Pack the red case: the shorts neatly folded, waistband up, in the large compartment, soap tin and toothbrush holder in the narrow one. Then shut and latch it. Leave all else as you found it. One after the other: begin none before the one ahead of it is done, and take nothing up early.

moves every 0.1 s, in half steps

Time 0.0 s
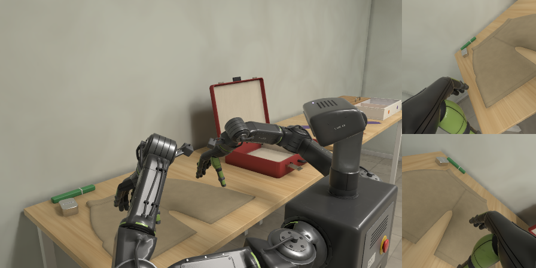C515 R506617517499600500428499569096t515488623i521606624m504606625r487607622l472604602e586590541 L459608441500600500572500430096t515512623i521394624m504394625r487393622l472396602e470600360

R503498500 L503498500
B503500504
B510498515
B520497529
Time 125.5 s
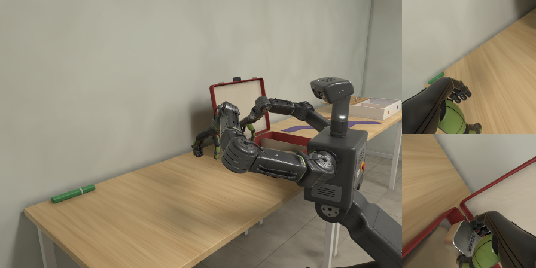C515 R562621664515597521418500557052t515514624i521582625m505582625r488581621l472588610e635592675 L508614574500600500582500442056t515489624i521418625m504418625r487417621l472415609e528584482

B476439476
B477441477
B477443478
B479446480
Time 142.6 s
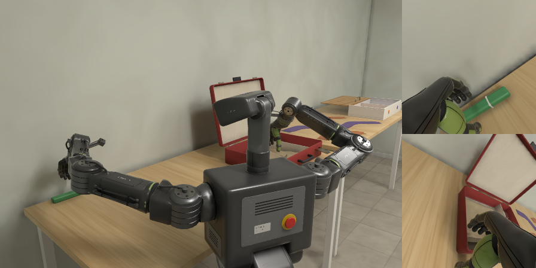C515 R578614599500600500464500593072t515504625i520591626m504590625r487591622l473592608e647602544 L363638568494600506572509431053t515487624i521419625m504419625r487418621l472416609e412597477

hold
L503496500
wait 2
L501498499
L499500501t500497500i500502500r500502500l500502500
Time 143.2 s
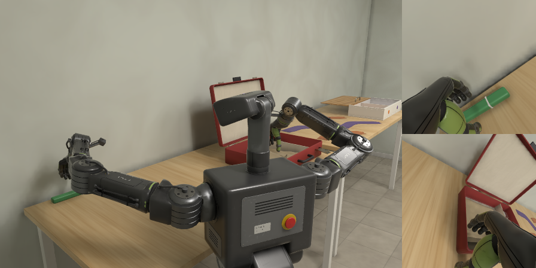C515 R578614599500600500464500593072t515504625i520591626m504590625r487591622l473592608e647602544 L363637568494600506572509431053t515487624i521419625m504419625r487418621l472416609e412597477

L493506504t500492499i500504500m500502500
L488510508t500497500i500501500m500501500
L487514507500502500500t500501500m500501500
L488516508
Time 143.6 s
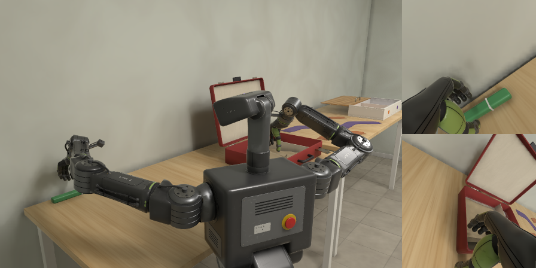C515 R578614599500600500464500593072t515504625i520591626m504590625r487591622l473592608e647602544 L361640570494600506571508430048t515483624i521421625m504420625r487420621l472418609e413598480

L488518508m500501500
L490520507
L493524504
L494524503501502501500
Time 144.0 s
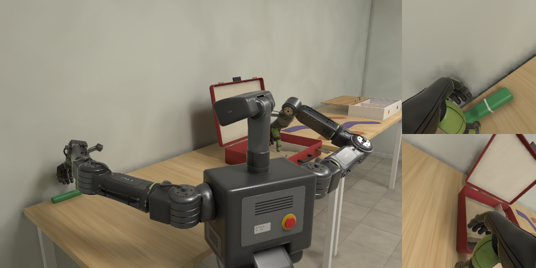C515 R578614599500600500464500593072t515504625i520591626m504590625r487591622l473592608e647602544 L359645571494600506571508430050t515485624i521421625m504421625r487420621l472418609e414601484

L494524503
L497522503
L499524501
L499522501
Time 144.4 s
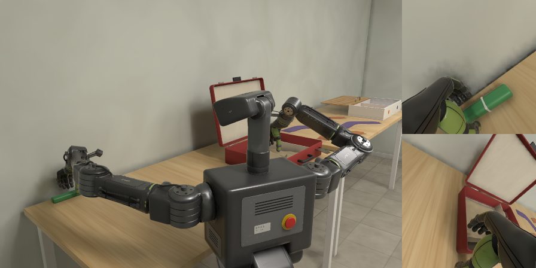C515 R578614599500600500464500593072t515504625i520591626m504590625r487591622l473592608e647602544 L358651572493600506570509429050t515485624i521421625m504421625r487420621l472418609e414604485

L500518500500502500500
L501512499
hold
hold
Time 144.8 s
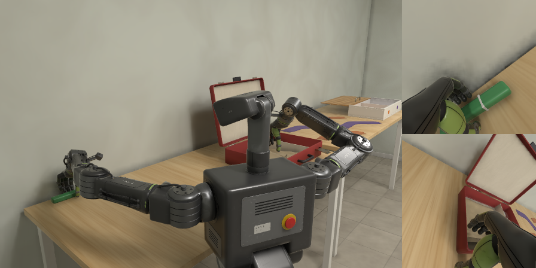C515 R578614599500600500464500593072t515504625i520591626m504590625r487591622l473592608e647602544 L357654572494600506570509429050t515485624i521421625m504421625r487420621l472418609e414606485

L501498499
hold
Lt500495500i500505500m500505500r500505500l500505500
hold
Li500505500m500505500r500505500l500505500
Lt500496500i500504500m500504500r500505500l500505500
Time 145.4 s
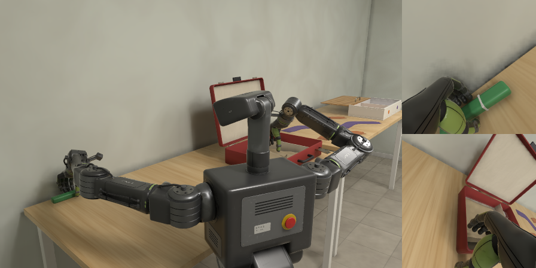C515 R578614599500600500464500593072t515504625i520591626m504590625r487591622l473592608e647602544 L357654572494600506570509429040t515481624i521426625m504426625r487425621l472424609e414606485

Li500504500m500504500r500505500l500505500
Lt500496500i500504500m500504500r500505500l500505500
Lt500496500i500504500m500504500r500505500l500505500
Lt500496500i500504500m500504500r500505500l500505500
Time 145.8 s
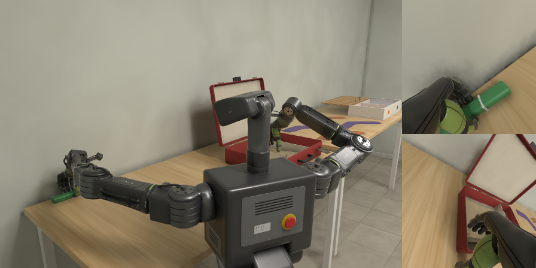C515 R578614599500600500464500593072t515504625i520591626m504590625r487591622l473592608e647602544 L357654572494600506570509429030t515476624i521431625m504431625r487432621l472430609e414606485

Lt500496500i500504500m500504500r500505500l501505500
Lt500499500i500504500m500504500r500505500l501505500
Lt500501500i500502500m500502500r500499500l500505500
Lt500491498i500502499r500501500l500501500
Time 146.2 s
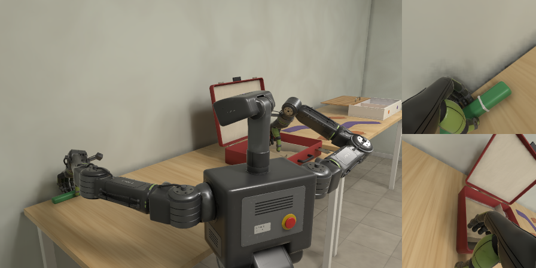C515 R578614599500600500464500593072t515504625i520591626m504590625r487591622l473592608e647602544 L357654572494600506570509429028t515477625i521434625m504434625r487434622l472437609e414606485

Lt501482495i500505498m500502499r500502499
Lt502476493i500509497m500504498
Lt501479494i500511497m500505498r501503499
Lm500506498l500501500
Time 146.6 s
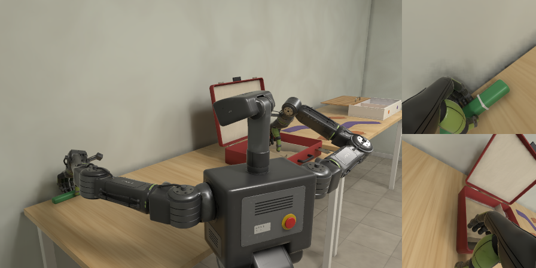C515 R578614599500600500464500593072t515504625i520591626m504590625r487591622l473592608e647602544 L357654572494600506570509429025t516473624i521433625m504433625r487434621l473435609e414606485

hold
Lr500503499
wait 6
L501480499
L504464496
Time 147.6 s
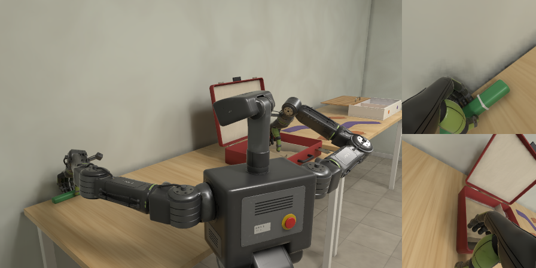C515 R578614599500600500464500593072t515504625i520591626m504590625r487591622l473592608e647602544 L357653572494600506570509429025t516473624i521433625m504434625r487435621l473437609e414605485

L507454493
L510452490
L516454488e494472484
L520458487
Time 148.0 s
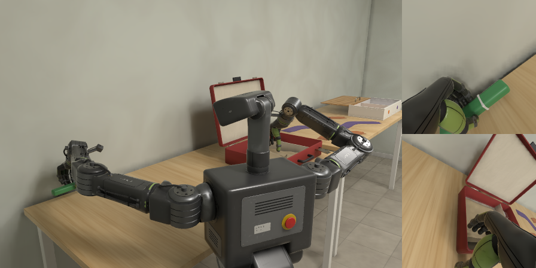C515 R578614599500600500464500593072t515504625i520591626m504590625r487591622l473592608e647602544 L360644571494600506570509429025t516473624i521433625m504434625r487435621l473437609e413600482

L525462485t499480494
L522468485
L513482491
L504492496
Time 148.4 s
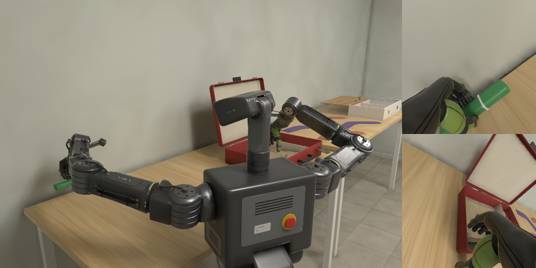C515 R578614599500600500464500593072t515504625i520591626m504590625r487591622l473592608e647602544 L364638568493600506570509429025t516473624i521433625m504434625r487434621l473437609e412597477

hold
hold
L526488492500512500500
L551476488500526500500
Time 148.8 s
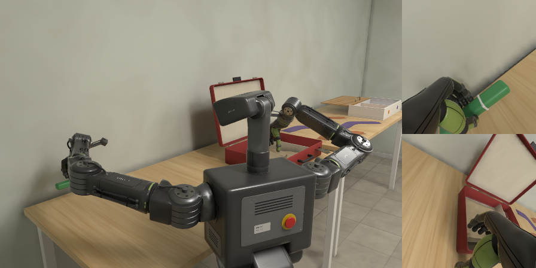C515 R578614599500600500464500593072t515504625i520591626m504590625r487591622l473592608e647602544 L368636568494600507565509425025t516473624i521433625m504434625r487434621l473437609e411597476

L563472485500530500500
L567474487500530500500
L571478491500530500500
L574480494499530499500
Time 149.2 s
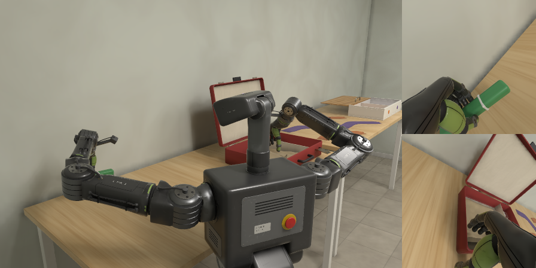C515 R578614599500600500464500593072t515504625i520591626m504590625r487591622l473592608e647602544 L383631566495600508546509412025t516473624i521433625m504434625r487434621l473437609e409597467

L578478496499528499500e498494483
L582480497500528500500e499490484
L584482499501530499500e500490489
L585484500499530499500e500498497
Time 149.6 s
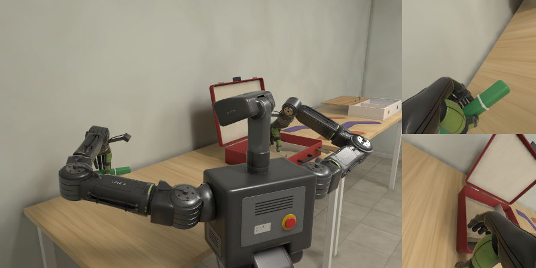C515 R578614599500600500464500593072t515504625i520591626m504590625r487591622l473592608e647602544 L401627566497600509525509404025t516473624i521433625m504434625r487434621l473437609e409595464

L588484503499528499500e501498504
L590486506500530500500e503494509
L590486506500530500500e504494513
L592488508501530499500e505492517
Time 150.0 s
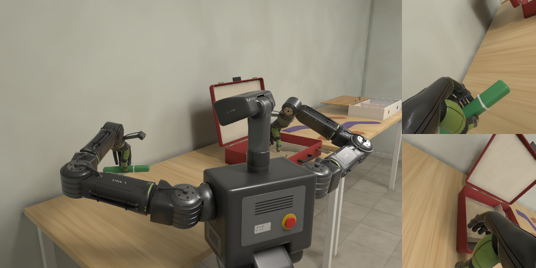C515 R578614599500600500464500593072t515504625i520591626m504590625r487591622l473592608e647601544 L421625568499600509503509400025t516473624i521433625m504434625r487434621l473437609e409594466

L593490509500528497500
L594490511500528500500
L594492511500530500500
L596492512500530500500t499481494m501507497
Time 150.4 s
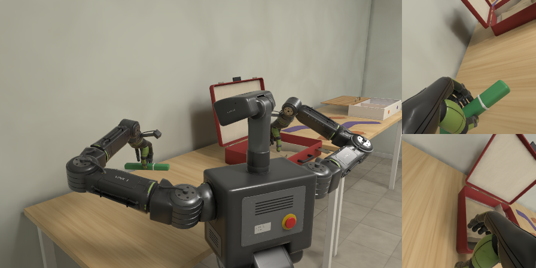C515 R578614599500600500464500593072t515504625i520591626m504590625r487591622l473592608e647601544 L442623571501600509481509402025t516473624i521433625m504434625r487434621l473437609e411593472

L594492513500528500500e517488542
L594492513499530499500e520486545
L594494513499530499500e521490546
L593496515501528499500
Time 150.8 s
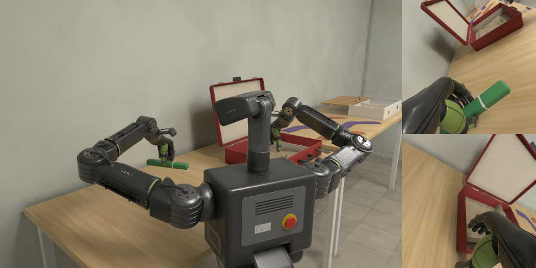C515 R578614599500600500464500593072t515504625i520591626m504590625r487591622l473592608e647601544 L463622575503600507459508409025t515473624i521433625m505434625r487434621l473437609e416590483

L591496516501528499500
L591494516500530500500
L589496516500530500500
L589496516501528499500e539496554
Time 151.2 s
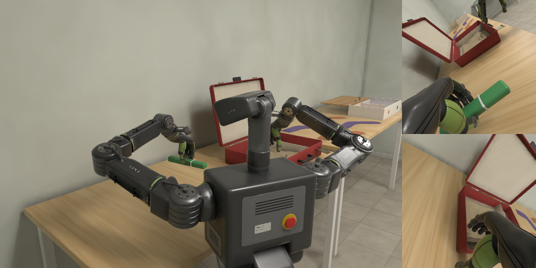C515 R579614599500600500464500593072t515504625i520591626m504590625r487591622l473592608e647602544 L484622579505600507440508421025t515473624i521433625m505434625r487434621l473437609e423590495

L586498516501528499500e542494551
L583498516501528499500
L580500516500530500500
L580498516500530500500
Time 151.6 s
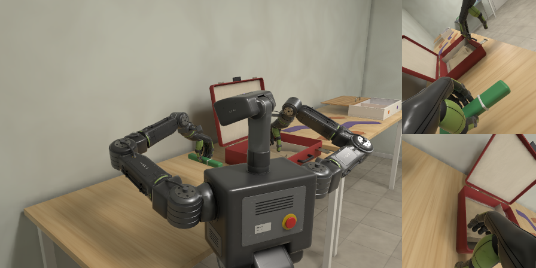C515 R579614599500600500464500593072t515504625i520591626m504590625r487591622l473592608e647602544 L503622583506600505423508436025t515473624i521433625m505434625r487434621l473437609e433590507

L577498516501528499500
L573498514501528499500
L570498514501530499500e563508545
L567500514501530499500e568502541
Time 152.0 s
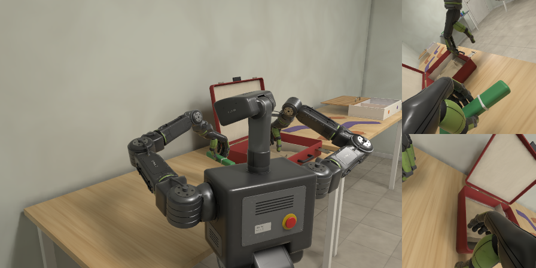C515 R579614599500600500464500593072t515504625i520591626m504590625r487591622l473592608e647601544 L519622587508600504411509455025t515473624i521433625m505434625r487434621l473437609e446592518

L565498514500528500500
L558498512500526500500
L532498505501516499500
L508500500
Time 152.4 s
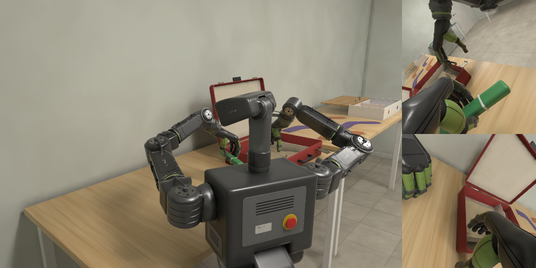C515 R579614599500600500464500593072t515504625i520591626m504590625r487591622l473592608e646602544 L529623590508600503405509469025t515473624i521433625m505434625r487434621l473437609e460594524

hold
hold
hold
hold
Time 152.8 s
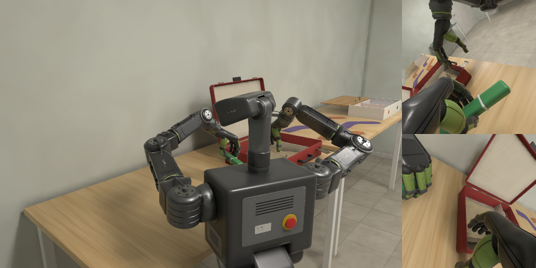C515 R579614599500600500464500593072t515504625i520591626m504590625r487591622l473592608e646602544 L529623590508600503405509469025t515473624i521433625m505434625r487434621l473437609e459594524

hold
L497496497
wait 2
L497498497
hold
B500499500
B500496501
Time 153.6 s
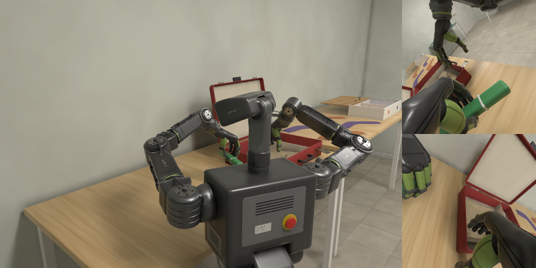C515 R579614599500600500464500593072t515504625i520591626m504590625r487591622l473592608e647602544 L529623590509600503405509469025t515473624i521433625m505434625r487434621l473437609e459594524

B501491503
B502486504
B502482505
B502478507
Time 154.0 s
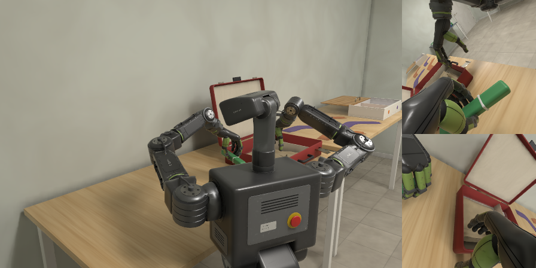C515 R582614602500600500463500593072t515504625i520591626m504590625r487591622l473592608e651602548 L532623592508600503406509468025t515473624i521433625m505434625r487434621l473437609e464594526

B502474508
B503469509
B504465510
B504462512
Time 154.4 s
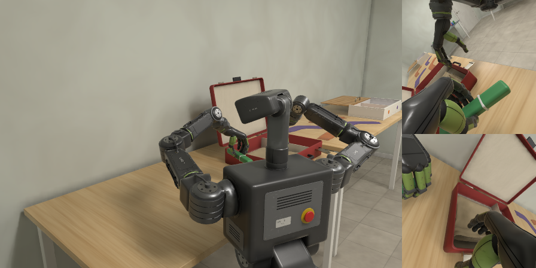C515 R590614609500600500460500592072t515504625i520591626m504590625r487591622l473592608e660602557 L541622598508600503407509465025t515473624i521433625m505434625r487434621l473437609e474594530

B504458513
B504454514
B505451514
B506449515
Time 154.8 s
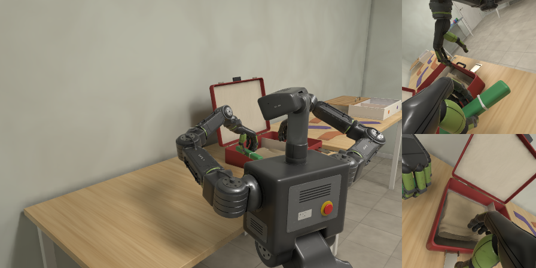C515 R602614621500600500456500590072t515504625i520591626m504590625r487591622l473592608e674602571 L553623607508600504408509461025t515473624i521433625m505434625r487434621l473437609e489594536

B506446516
B506443517
B506441518
B506440518
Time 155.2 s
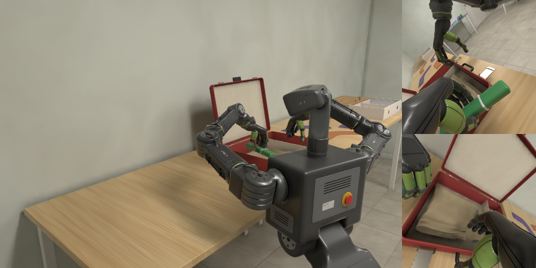C515 R615614635500600500452500588072t515504625i520591626m504590625r487591622l473592608e690602590 L567623619508600504410509457025t515473624i521433625m505434625r487434621l473437609e507594545

B507439518
B507437519
Lt500480495i499511497m500506498 B507436519
B507435520
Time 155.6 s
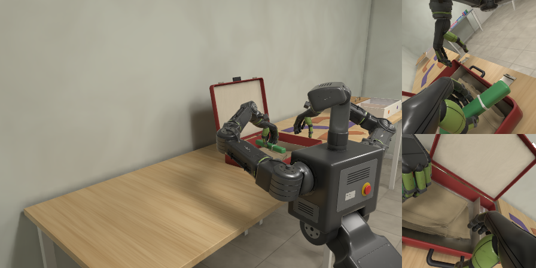C515 R630614653500600500447500585072t515504625i520591626m504590625r487591622l473592608e707602612 L583623634508600505413509451025t515474624i521433625m504434625r487434621l473437609e527594556

B507435520
B507435519
B507435519
B507436519
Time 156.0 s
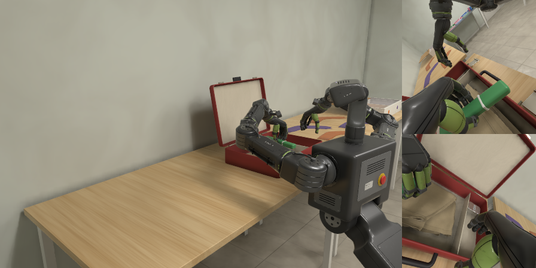C515 R644614671500600500442500581072t515504625i520591626m504590625r487591622l473592608e723602635 L598623650507600505416509446025t515474624i520434625m504434625r487435621l473437609e547594569

B507437519
B507439519
B506441518
B506442517
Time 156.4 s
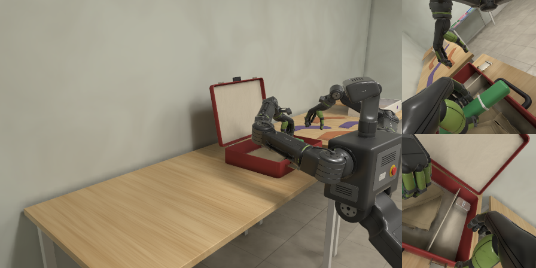C515 R655614688500600500438500578072t515504625i520591626m504590625r487591622l473592608e737602658 L610623664507600505419509442025t515474624i520434625m504434625r487435621l473437609e565594582

B506444517
B506447516
B505450515
B505453514
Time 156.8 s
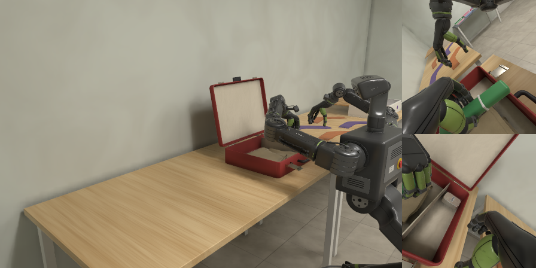C515 R666614707500600500433500575072t515504625i520591626m504590625r487591622l473592608e748602679 L622623680507600506422509438025t515474624i520434625m504434625r487435621l473437609e580594594

B504456513
B504460512
B504463511
B503467510
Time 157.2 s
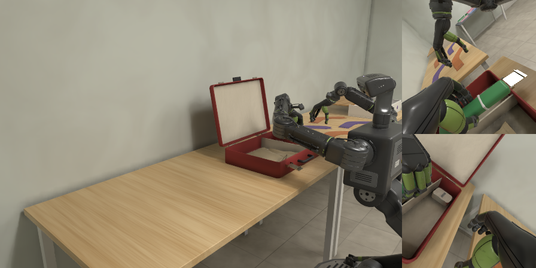C515 R673614720500600500431500572072t515504625i520591626m504590625r487591622l473592608e756602695 L630623691507600506425509435025t515474624i520434625m504434625r487435621l473437609e591594604

B503471509
B502476507
B502480506
B502484505
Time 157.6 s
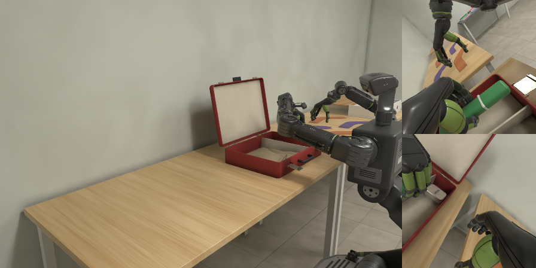C515 R676614728500600500429500570072t515504625i520591626m504590625r487591622l473592608e761602705 L635623699506600506426509433025t515474624i520434625m504434625r487435621l473437609e598594610

B501488503
B500493502
hold
hold
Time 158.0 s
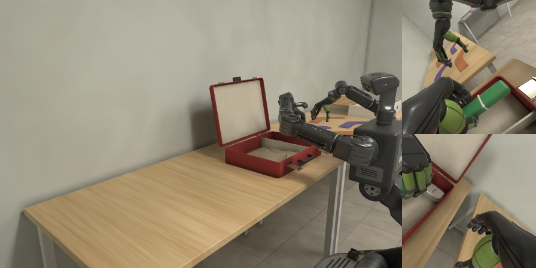C515 R678614730500600500428500570072t515504625i520591626m504590625r487591622l473592608e762602708 L637623701506600506427509432025t515474624i520434625m504434625r487435621l473437609e600594612

hold
hold
hold
hold
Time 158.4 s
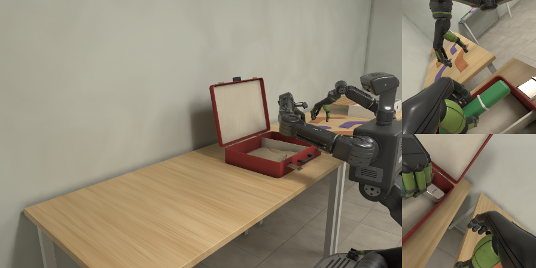C515 R678614730500600500428500570072t515504625i520591626m504590625r487591622l473592608e762602708 L636623701507600506427509432025t515474624i520434625m504434625r487435621l473437609e600594612

hold
L500498497
L500504503
L500512508
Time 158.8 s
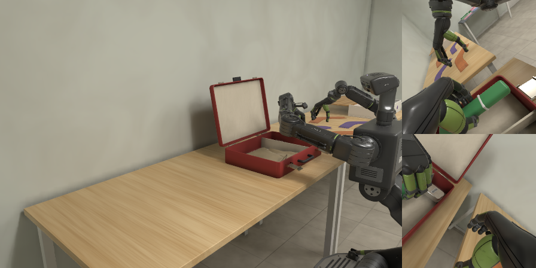C515 R678614730500600500428500570072t515504625i520591626m504590625r487591622l473592608e762602708 L636624701507600506427509432025t515474624i520434625m504434625r487435621l473437609e600594613

L500516511
L500520508
L500522506
L500524503500502500500
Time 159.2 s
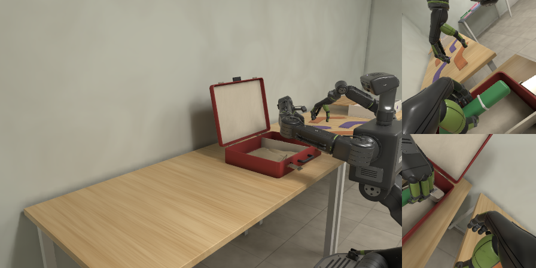C515 R678614730500600500428500570072t515504625i520591626m504590625r487591622l473592608e762602708 L636629704506600506427509433025t515474624i520434625m504434625r487435621l473437609e602597614

L499526501
L499528501
L500528500
L501528499
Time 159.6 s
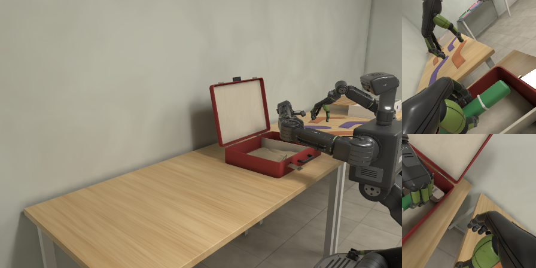C515 R678614730500600500428500570072t515504625i520591626m504590625r487591622l473592608e762602708 L636635704506600506426509433025t515474624i520434625m504434625r487435621l473437609e602601615

L501530499
L500528500
L499528499e499510499
L500528497
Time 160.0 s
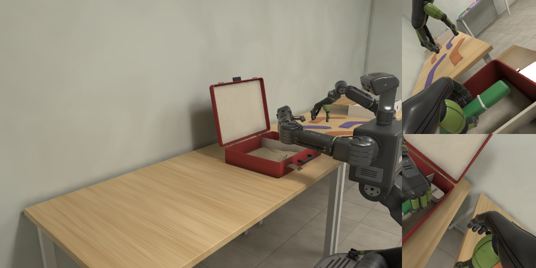C515 R678614730500600500428500570072t515504625i520591626m504590625r487591622l473592608e762602708 L636643705506600506426508433025t515474624i520434625m504434625r487435621l473437609e601604615

L500526497
L500526497
L499524499
L500522497
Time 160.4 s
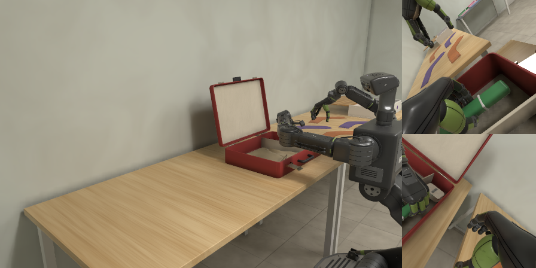C515 R678614730500600500428500570072t515504625i520591626m504590625r487591622l473592608e762602708 L636649705506600506426508433025t515474624i520434625m504434625r487435621l473437609e601608615

L500520497
L500518497
L500510497
hold
